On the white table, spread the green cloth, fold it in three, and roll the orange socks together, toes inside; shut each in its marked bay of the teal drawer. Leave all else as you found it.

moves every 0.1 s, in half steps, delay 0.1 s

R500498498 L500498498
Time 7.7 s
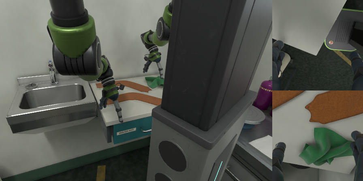C527 R533600509500600500431500573126t500425646i512574647m488574647e538521440 L474616416500600500569500427126t500575645i512426647m488426647e466527349

E509499
E532498
E564496
E597494
E623493
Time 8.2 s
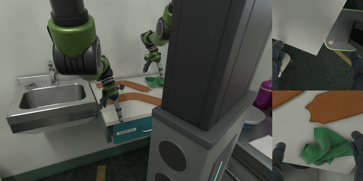C527 R533600509500600500431500573126t500425646i512574647m488574647e538520441 L474616416500600500569500427126t500575645i512426647m488426647e466527349

E636492
L500500496 E635492
E621492
E594494
E558496
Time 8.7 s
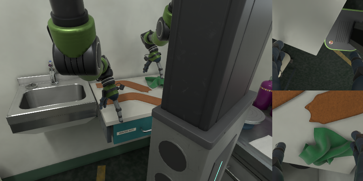C527 R533600509500600500431500573126t500425646i512574647m488574647e538520441 L474616416500600500569500427126t500575645i512426647m488426647e466527349

hold
hold
hold
hold
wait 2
R493490499514502502500t500503500i500497500m500497500 L493488502501496501500t500497500i500504500m500504500
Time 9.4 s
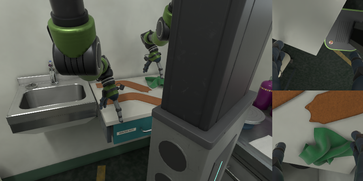C527 R533600509500600500431500573126t500425646i512574647m488574647e538520441 L474616416500600500569500427126t500575645i512426647m488426647e466527349

R487482502530502506500t500511500i500489500m500489500 L485476505503490500500t500488500i500512500m500512500
R482476502538504509500t500512500i500488500m500488500 L479468508504488501500t500488500i500512500m500512500
R480470503541506509500t500511499i500489499m500489499 L473464508504486501500t500489500i500511500m500511500
R472464507540514507500t500510499i500490499m500490499 L468456514506482503500t500489500i500511500m500511500
R465458514538524506500t500511500i500489500m500489500 L461446518506476503500t500489500i500511500m500511500
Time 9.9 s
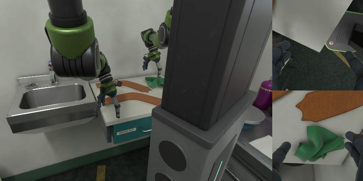C527 R530597511496598519433484573106t500437646i512561647m488561647e540525430 L471612417500600502573501432107t500563646i512439647m488439647e465528347

R458452518535530503500t500512500i500488500m500488500 L457440520506474503500t500489500i500511500m500511500
R457452520531532502500t500513500i500487500m500487500 L455436521507472504500t500489500i500511500m500511500
R455450518530532500500t500512500i500488500m500488500 L453434521510472504500t500489500i500511500m500511500
R457450514528532502500t500512500i500488500m500488500 L453434519511470505500t500489500i500511500m500511500
R458448507528534505500t500512500i500488500m500488500 L452434516513468504500t500489500i500512500m500512500
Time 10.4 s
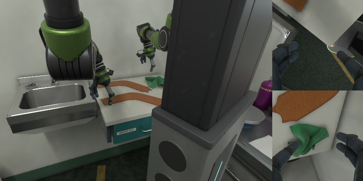C527 R521587515501590543449463578071t500455645i512543646m488543646e539528423 L462599422496600506585506447074t500546646i512455647m488455647e463529344

R460448499527534506500t500512500i500488500m500488500 L454434511513468504500t500489500i500512500m500512500
R469456493523530508500t500512500i500488500m500488500 L458442507511472502500t500488500i500512500m500512500
R476464488517524508500t500503500i500498500m500498500 L466452504509476503500t500488500i500511500m500511500
R483470486514520508500t500512497i500491498m500491498 L472460501506480503500t500492498i500507499m500507499
R483470486514520508500t500503500i500498500m500498500 L472460501506482503500t500497500i500503500m500503500
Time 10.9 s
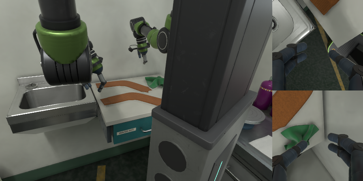C527 R514578516509581557468448579040t500471646i512528647m488528647e538528419 L453587425493599513593512466043t500531646i512471647m488471647e462529340

R478462480517526511500t500512497i500491498m500491498 L465450500509478503500t500492498i500506499m500506499
R472454474520532513500t500500501i500499501m500499501 L456440500510472501500t500484494i500513496m500513496
R469448468520538513500t500506498i500495499m500495499 L450430500513468501500t500496499i500503499m500503499
R466446466520538516500t500496502i500501501m500501501 L446428499513466501500t500505502i500497501m500497501
R468446461518540516500 L446430499511466500500
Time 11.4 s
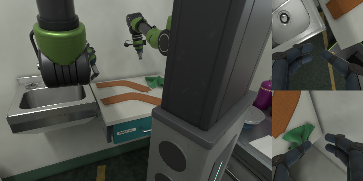C527 R510570513515575565488436576026t500479644i512522646m488522646e539530414 L445577426489598517598514483016t500516642i512483645m488483645e462530338

R470448459516540521500 L449434496510468498500
R470452456514538524500 L450438492508470500500
R471454451512538525500 L450440489508470500500
R473456447509538525500 L451442487508470500500
R474456446507538525500 L453442486508472497500
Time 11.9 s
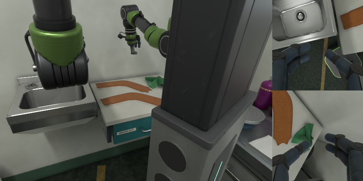C527 R502558504525569568522428566029t500476646i512523646m488523646e540530409 L432561425484596522598514510029t500524645i512477647m488477647e460530337

R474458446505538524500 L451446485508472497500
R475460444502538524500 L451448485508472497500
R475466441502538524500 L453456483506474497500
R474472437501536525500 L453466480504474496500
R475480433499536527500 L458476477501478496500
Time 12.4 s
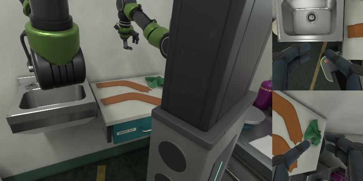C527 R497550493531572563549432554029t500476646i512523646m488523646e540531406 L423551423482595524595511530029t500524645i512477647m488477647e458530337

R476486429497536530500 L461484477500478494500
R476492426493536531500 L462492476500480494500
R478496424493534531500 L461496474498480493500
R476498423493534531500 L462498473497482494500
R478498422493534531500 L464498472497482494500
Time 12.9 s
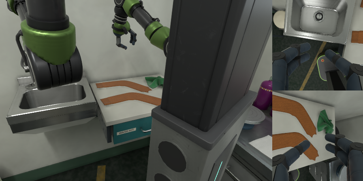C527 R491546477530580552577448536029t500476646i512523646m488523646e544531401 L413547418482596521588506547029t500524645i512477647m488477647e455529337

R478498422490534531500 L468498470497482494500
R479498420487534532500 L469498468498480493500
R479498417483532530500 L472498466500480494500
R480498416480530530500 L473498464501480496500
R480498413477526530500 L476500461500482497500
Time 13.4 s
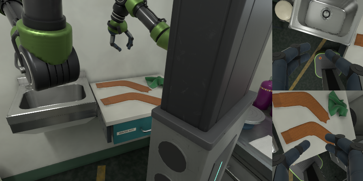C527 R486547460522590538594470517029t500476646i512523646m488523646e551531395 L405547412485597517581503559029t500524645i512477647m488477647e454529336

R481498411474526531500 L480500460501480496500
R481498411474526531500 L482500458501480496500
R481498411474526531500 L482498458501480496500
R481498411474526531500 L480498457501480496500
R482498417476526529500 L482498461501480496500
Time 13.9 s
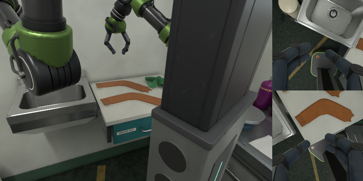C527 R481546442508598520600491503029t500476646i512523646m488523646e560530390 L401547404485598516573500569029t500524645i512477647m488477647e455530332

R488498440482518522500 L488500472
hold
hold
L501498499
hold
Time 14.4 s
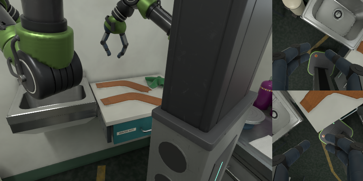C527 R478546429494600507599507489029t500476646i512523646m488523646e568529387 L398547398486598515565497576029t500524645i512477647m488477647e456530330

hold
hold
hold
R504500496 L504498496
hold
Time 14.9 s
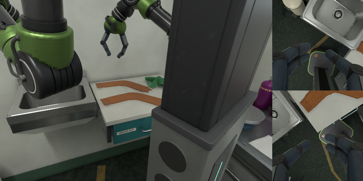C527 R478546429494600506599507489029t500476646i512523646m488523646e568529387 L398547398486598515565498576029t500524645i512477647m488477647e456530330

hold
hold
B500499499
B500492491
R503498500 B500480475
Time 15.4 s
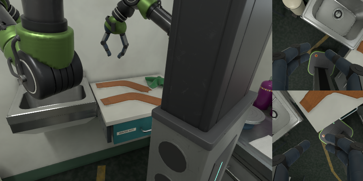C527 R479546429494600507599507489029t500476646i512523646m488523646e569528387 L398547398486598515566497576029t500524645i512477647m488477647e457530330

B500466459
B499455446
B499448438
B498446435
R503498495500500500500 B498449438
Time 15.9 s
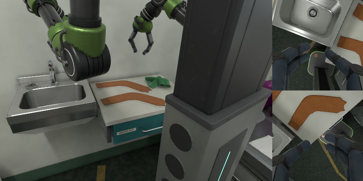C527 R512547450495600507595507471029t500476646i512523646m488523646e589528390 L427547435489598517578498562029t500524645i512477647m488477647e470530353

B499456446
B500467459
B500481476
hold
hold
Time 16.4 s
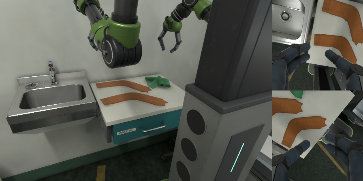C527 R543546462496600508590507456029t500476646i512523646m488523646e613528392 L457546459491598519587498549029t500524646i512477647m488477647e488530375

hold
hold
hold
L511496500
hold
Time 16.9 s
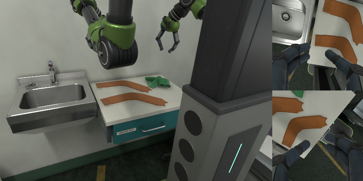C527 R541546461497600508590506456029t500476646i512523646m488523646e612528392 L455547459492598519587497550029t500524646i512477647m488477647e488530375

hold
hold
hold
hold
hold
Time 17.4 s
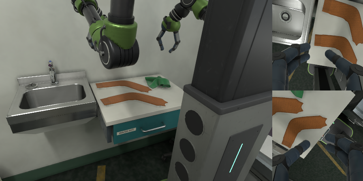C527 R541546461497600508590506457029t500476646i512523646m488523646e612528392 L455546459492598519587498550029t500524646i512477647m488477647e488530375

hold
R503504499 L503502499
R501512498e500514500 L503512499e500512500
R501524498e499526502 L501524498e500526500
R501538498e499542502 L501538498e499540502
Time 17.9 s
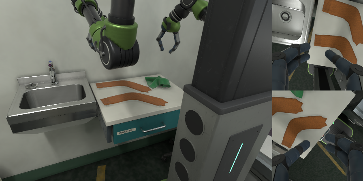C527 R541548461497600508590507456029t500476646i512523646m488523646e612529392 L455548459492598519587498550029t500524646i512477647m488477647e488531375

R501548498e500548500 L501548498e500548500
R501560498e503550497 L501560498e502552496
R502560496e503550497 L502560496e502552496
R503556497e501552498 L502556496e501552498
R501554498e501552498 L502554496e501552498
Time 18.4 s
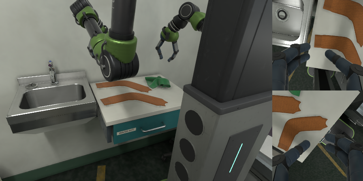C527 R541558461497600508590506456029t500476646i512523646m488523646e613538391 L455558459492598519587498550029t500524646i512477647m488477647e488541375

R501550498e500552500 L501550498e500552500
R501552498e500552500 L501552498e500552500
R501548498e499554502 L501548498e499552502
R501550498e499554502 L501550498e499552502
R501550498e499552502 L501550498e500552500
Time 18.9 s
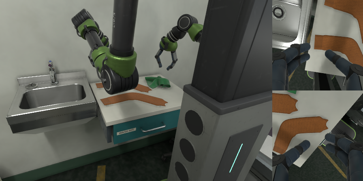C527 R541571461497600508590506456029t500476646i512523646m488523646e613550391 L455571459492598519587498550029t500524646i512477647m488477647e488552375

R501550498e499552502 L501550498e499552502
R501550498e500552500 L501550498e500552500
R501550498e500552500 L501550498e500552500
R501550498e500552500 L501550498e500552500
R501552498e500552500 L501552498e500552500
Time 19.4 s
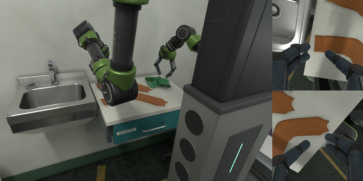C527 R541582461497600508590507456029t500476646i512523646m488523646e613561391 L455582459492598519587498550029t500524646i512477647m488477647e488563375

R503550499e499552502 L503550499e499552502
R503550499e499552502 L503550499e499552502
R501550498e499552502 L501550498e499552502
R501550498e499552502 L501548498e499552502
R501544498e497554503 L501542498e498552504
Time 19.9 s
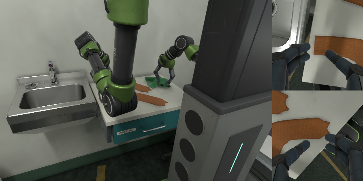C527 R541593461497600508590506456029t500476646i512523646m488523646e613572391 L455593459492598519587498550029t500524646i512477647m488477647e488574375

R501534498e495550507 L501532498e496546505
R501520498e496534505 L501520498e498530506
hold
hold
hold
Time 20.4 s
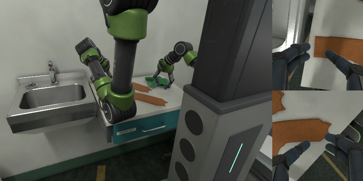C527 R541598461497600508590507456029t500476646i512523646m488523646e612581392 L455599459492598519587498550029t500524646i512477647m488477647e488583376

R507538494496500498500t500499500i500501500m500501500 L508536497491500496500t500501500i500499500m500499500
R512572492493502497500 L514572497480500491500
R517600490489502495500 L519598497472502488500
R517602490489502495500 L519600497471502487500
R515586491491502496500 L515584496480502491500
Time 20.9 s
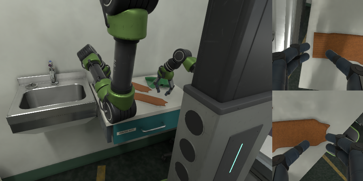C527 R543610460499600503590503456031t500475646i512524646m488524646e614580389 L458611458497600507587499549031t500524646i512477647m488477647e488583376

R509564493 L509562495489500495500
R504546495 L506546496
R503536497 L503536497
R501522498 L501524498
R501512498
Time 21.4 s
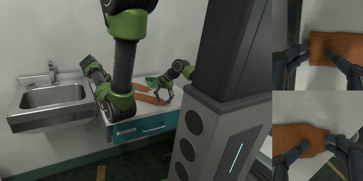C527 R545623459500600500589500455031t500475646i512524646m488524646e616579386 L459623458500600500587500549031t500524646i512476647m488477647e488583377

hold
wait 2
R501508498 L500506500
Rt500504500i500496500m500496500 L500508500t500497501i500504500m500504500
R500510500m500495500 L502508501t500496501i500505500m500505500
R497508501t500504500i500496500 L504508502i500505500
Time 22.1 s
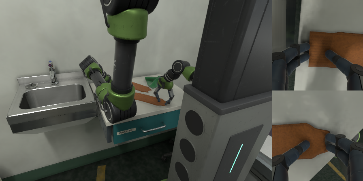C527 R544623459499600501589501455030t500476645i512523646m488523646e616579386 L459623458501600501587499549029t500523645i512477647m488477647e488583377

R495508502t500504500i500496500m500495500 L504508500t500496500i500505500m500505500
Ri500496500m500495500 L504508500t500501500i500505500m500505500
R495508502t500503501m500495500 L506508502i500505500m500505500
Rt500503501i500497501m500495500 L506508502i500505500m500505500
R496508500t500503501i500497501m500495500 L507508503i500505500m500505500
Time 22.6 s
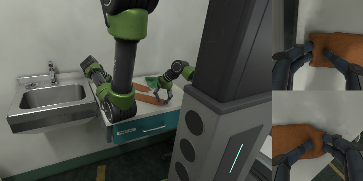C527 R543623460499600501589501455018t500481645i512517646m488516646e615579387 L460623458501600501587499549019t500519645i512484647m488484647e488583377

R497508501t500503501i500496501m500495500 L507508503i500505500m500505500
R497508503t500503501i500496500m500495500 L507508503i500505500m500505500
R495508502t500504501i500495500m500495500 L508506501i500505500m500505500
Rt500504500i500495500m500495500 L508506501i500505500m500504500
R497510501t500504500m500495500 L510506502i500505500m500504500
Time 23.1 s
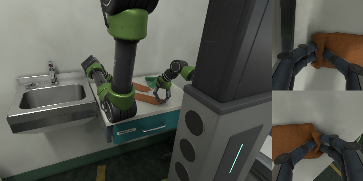C527 R542623460499600501589501455005t500488645i512511646m488509647e614580388 L461623459500600501587499549010t500519644i512491646m488491646e488583377

Rt500504501i500495500m500495500 Li500505500m500504500
R500508500t500498501m500494500 Li500505500m500504500
Ri500495500m500494499 Li500505500m500504500
Ri500494500m500494499 Lt500503501i500501500m500502500
Ri500494500 Lt500497500i500503499m500503499
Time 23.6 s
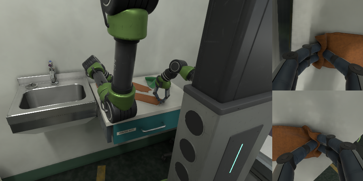C527 R541623461500600500589501455000t500490645i512506647m488505648e614580389 L462623460500600501587499549005t500519644i512498647m488497646e488583377

Rt500502499i500498499m500497498 Lt500492498i500506497m500506497
Rt500507497i500495497m500493496 Lt500489496i500509495m500508495
Rt500512495i500492496m500489495 L500506500497500501500t500490497m500508496
Rt500513495i500490496m500488495 Li500508496
hold
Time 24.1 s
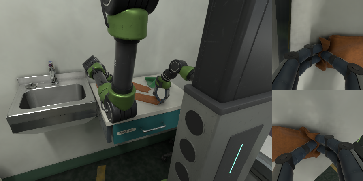C527 R541623461500600500589501455000t500490644i512504646m488503647e614580389 L462624460500600501587499549000t500515643i512501645m488501644e488583377

hold
R497486507506500507500 L500482509509502495500
R492456523515500520500 L502452525520502489500
R486426537522500529500i500491495 L505424539531502483500
R482410542527500534500 L509410545534504482500
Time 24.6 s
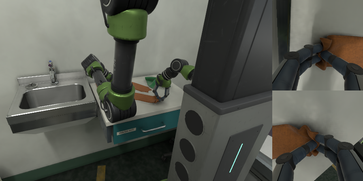C527 R540619463493600505589508455000t500490645i512504647m488503647e614580388 L463619463504600507587493548000t500514643i512501645m488501645e488583377

R474406545526502531500 L512404549533504484500t500492497
R465404550522502525500 L515402557531506489500
R457400558515504520500 L515402565529508493500
R451400562513504516500 L515402570528510495500
R448402565513504516500 L514404574528510497500
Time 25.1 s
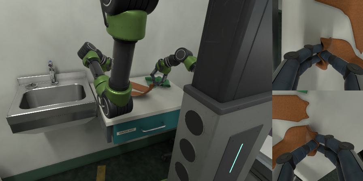C527 R534601473475595520585531457000t500490645i512504646m488503647e611580389 L465601474513595528588476542000t500514643i512501645m488501645e484581382

R445408566513504516500 L513406575526508496500
R443420571511506516500 L508420582525508498500
R440440578510508513500 L499440591523510501500
R435462589509510510500 L488464604522512505500
R431482599508510508500 L478482617520514509500
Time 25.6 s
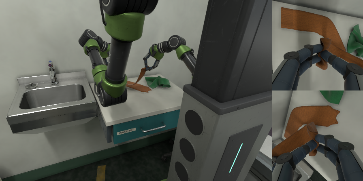C527 R520582491466589529578545456000t500490645i512504646m488503647e599584405 L467582494517588545590467529000t500514643i512501645m488501645e479577394

R429492604508512508500 L471492622520514509500
R430498605508512508500 L471496622520514509500
R448498580506510507500 L477498593517510507500
R473498543 L487498551
hold
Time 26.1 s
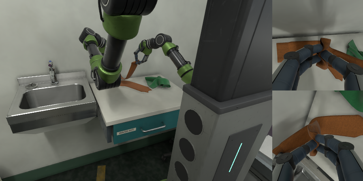C527 R506580512464586536572550452000t500490645i512504646m488503647e586582422 L461580519517582554594470516000t500514643i512501645m488501645e472568411

R501498498
hold
hold
hold
hold
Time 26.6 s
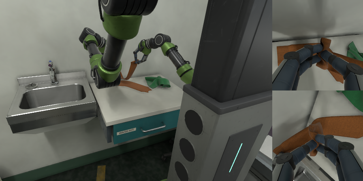C527 R505580513464586537572551452000t500490645i512504646m488503647e585582423 L460580520517582555594470515000t500514643i512501645m488501645e471567412

R500500500 L500500500
R500500500
hold
hold
hold
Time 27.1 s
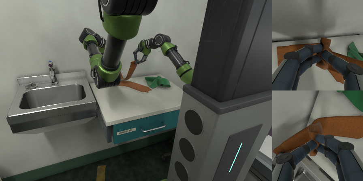C527 R505580513464586537572551452000t500490645i512504646m488503647e585582424 L460580520517582555594470515000t500514643i512501645m488501645e471567413

hold
R503542497501498503500 L497542497501500498500
R509584493 L489584495502500496500
R526612481499498502500 L469612486499502493500
R545610467496500500500 L450610480495502491500
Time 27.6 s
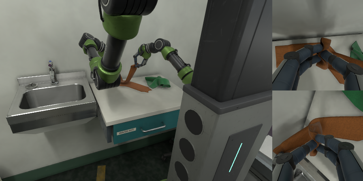C527 R506589513462585536572552453000t500490645i512504646m488503647e587582421 L459589520518581555594469515000t500514643i512501645m488501645e471568411

R558606458493500501500 L435606474489502491500
R564606454489500500500 L430604472487502490500
R562606453487500499500 L428606471484504487500
R559600456486500498500 L431600472483504484500
R540570467487500499500t500506497i500497498m500496497 L452568479t500496499i500501499m500499500
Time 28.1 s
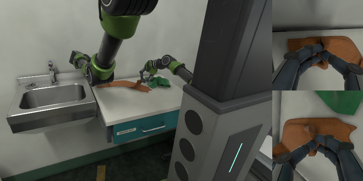C527 R518612504463588530572548450000t500490645i512504646m488503647e597584407 L445613514527584548591462516000t500514643i512501645m488501645e464564413

R523536482t500496500i500508500m500508499 L475534487492500494500t500503501i500488501m500487502
R510510491498500499500t500488500i500516500m500517499 L492510492t500507502i500479501m500479502
R507500494t500487501i500517500m500518500 L496500494t500509502i500479501m500480501
R506498496i500512501 L498498495t500506502i500487501m500488501
Ri500505500m500506500 L497498497
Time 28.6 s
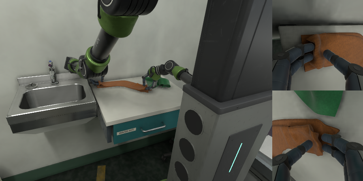C527 R522619500463589527572546448021t500480645i512518646m488518646e600583402 L440620512531585544589459517022t500521645i512482646m488482646e457557417

R504500495t500499500i500501500m500501500 L496498498
R504500495 L496498498m500499500
R506498496 L497498497
R505492498 L500492496501500503500
R504464502500500496500 L505462498500498511500
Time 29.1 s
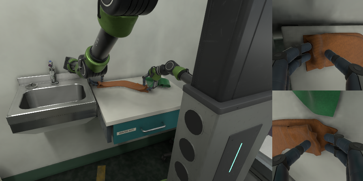C527 R523619500463589527572546448026t500478645i512521646m488521646e601583402 L439620512530585544589459517026t500522646i512479647m488479647e456557417

R501430507500500489500 L513430499500494520500
R502416516503494484500t500497500i500504500m500504500 L525418498497488523500t500503500i500496500m500497500
R505428528506482481500 L541428492496482518500
R509448539510472478500t500497500m500503500 L556448487494478513500m500497500
R512462549510464476500 L566464483494478508500
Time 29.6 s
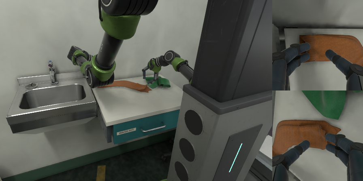C527 R523607503470592527579539453031t500475645i512524646m488524646e598584407 L443607511516588544592471525031t500525646i512476647m488477647e464565411

R512470553510462476500 L574472480495478507500
R513474556510460476500 L575476478496476505500
R515474557508460477500 L575478478496476505500
R514476554508460477500 L575478478496476505500
R513478556510460478500 L576478481495476507500
